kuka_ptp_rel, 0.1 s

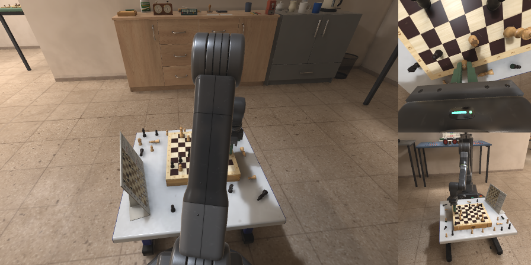R joints 8 43 83 0 54 91, 565 -134 474, 0 0 -100, 99 -16 0, 11. Torso joints 20. Base. Camera -82 0 1075, 79 1 -61, 1 -100 0

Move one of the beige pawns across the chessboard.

PTP_REL {A1 -0.16, A2 -0.44, A3 -1.08, A4 0.00, A5 1.52, A6 0.17}
GRIP(7.0)
